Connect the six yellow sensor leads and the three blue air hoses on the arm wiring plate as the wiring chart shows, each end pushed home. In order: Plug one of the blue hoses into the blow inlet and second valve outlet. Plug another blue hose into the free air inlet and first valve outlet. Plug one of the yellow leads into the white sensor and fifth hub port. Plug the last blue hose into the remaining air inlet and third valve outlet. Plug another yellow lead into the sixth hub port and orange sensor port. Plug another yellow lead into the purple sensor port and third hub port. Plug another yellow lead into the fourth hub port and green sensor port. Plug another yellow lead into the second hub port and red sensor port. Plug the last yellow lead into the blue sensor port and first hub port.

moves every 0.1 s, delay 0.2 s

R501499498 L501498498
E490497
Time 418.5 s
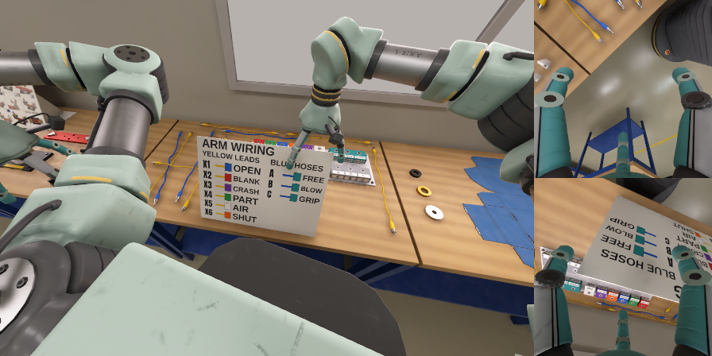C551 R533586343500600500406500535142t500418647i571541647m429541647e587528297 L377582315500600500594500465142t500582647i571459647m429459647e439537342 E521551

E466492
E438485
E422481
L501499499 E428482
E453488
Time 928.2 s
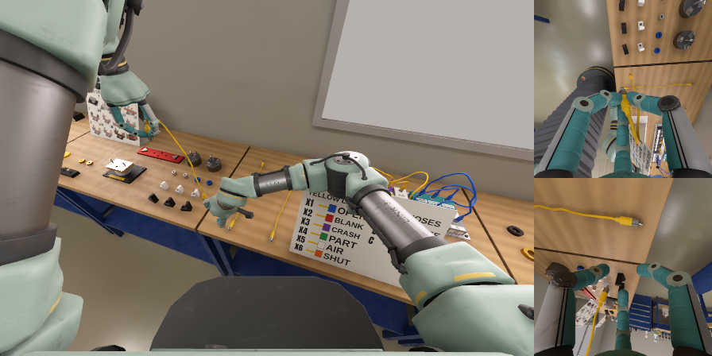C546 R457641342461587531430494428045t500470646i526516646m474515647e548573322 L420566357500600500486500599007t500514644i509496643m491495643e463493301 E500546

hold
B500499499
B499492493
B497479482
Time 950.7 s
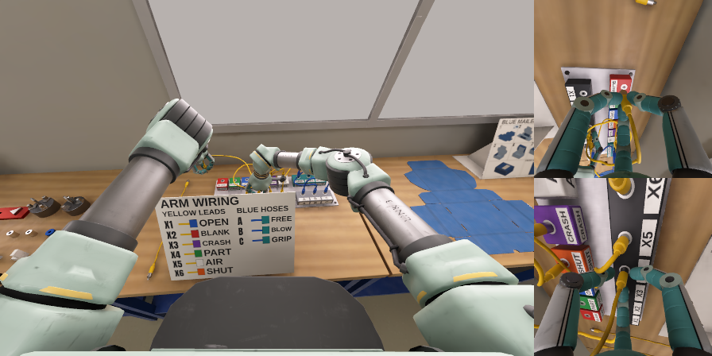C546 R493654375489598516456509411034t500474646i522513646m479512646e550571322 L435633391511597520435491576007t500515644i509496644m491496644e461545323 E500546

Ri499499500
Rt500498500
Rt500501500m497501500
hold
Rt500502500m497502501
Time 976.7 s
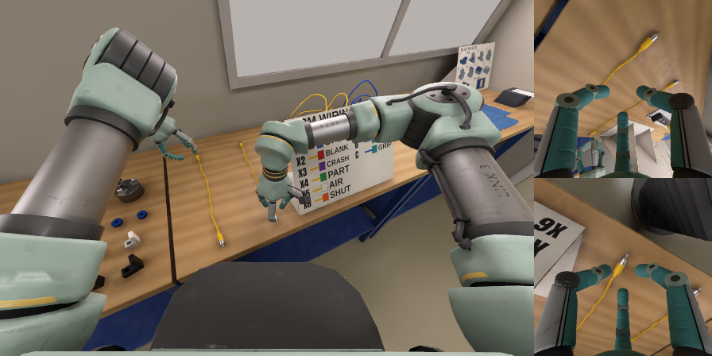C546 R507616327500600500408500461040t500472647i525514647m476514647e575539322 L430598379537591518474491596045t500531646i527485647m474485647e454521319 E500546

R500518498t500505500i496497500m504498500
R501511499t500505500i495497500m504497500
R501506499t500505500i495498500m504497500
Rt500505500i495498500m504498500
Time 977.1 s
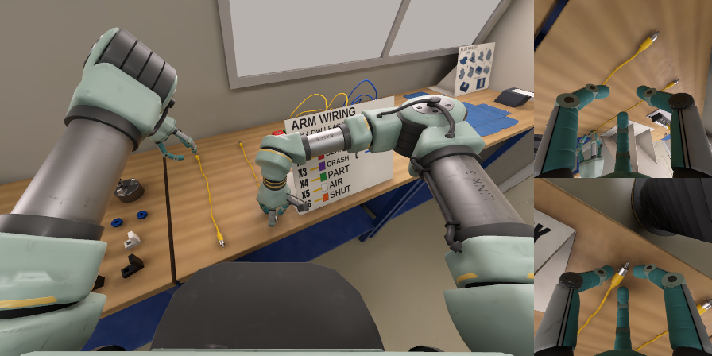C546 R507623327500600500408500461029t500478647i520511647m481511647e574544322 L430598379537591518474491596045t500531646i527485647m474484647e454521319 E500546

Rt500505500i495498500m504498500
Rt500505500i496497500m505498500
Rt500500499i498498500m505497500
Rt500509496i490493495m510494495
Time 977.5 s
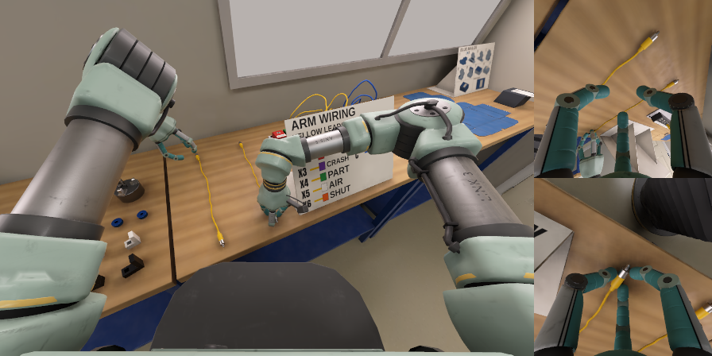C546 R507623327500600500408500461021t500482647i516510647m484510647e574544323 L430598379537591518474491596045t500531646i527485647m474485647e454521319 E500546

Rt500517491i480488487m519488487
Rt500524487i473484480m526484480
Rt500523487i479486483m520485483
Rt500523487i482486485m518486485
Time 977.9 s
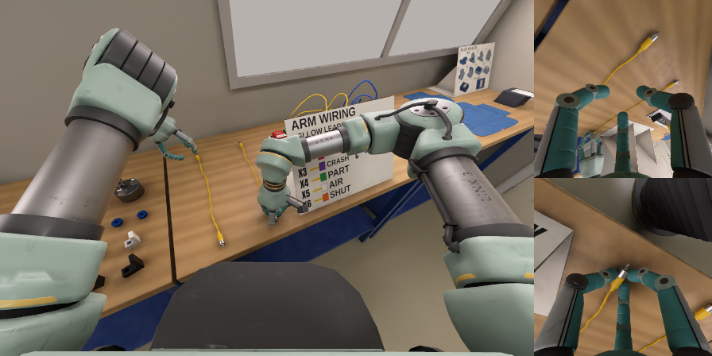C546 R507623327500600500408500461007t500484646i506507643m494507643e574544322 L430598379537591518474491596045t500531646i527485647m474484647e454521319 E500546

hold
hold
hold
R499497499
R499491500
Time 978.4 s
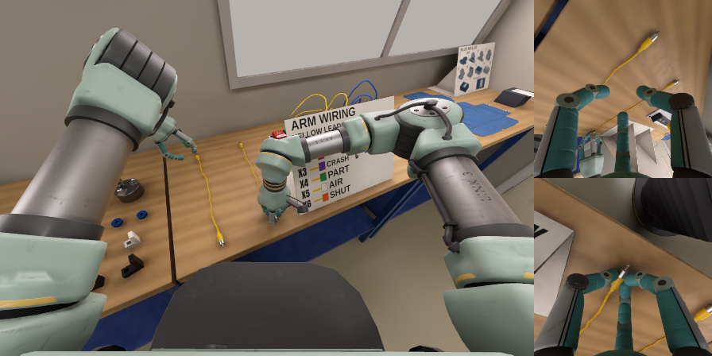C546 R507623327500600500408500461007t500484646i506507642m494507642e574544322 L430598379537591518474491596045t500531646i527485647m474484647e454521319 E500546

R498482502
R498472504
R498467504
R498466504
R499471504
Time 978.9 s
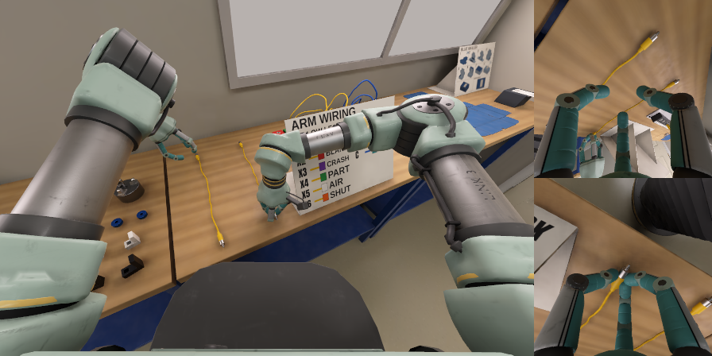C546 R506618328500600500408500461007t500484646i506507642m494507642e574540322 L430598379537591518474491596045t500531646i527485647m474484647e454521319 E500546

R499478503
R500486502
hold
hold
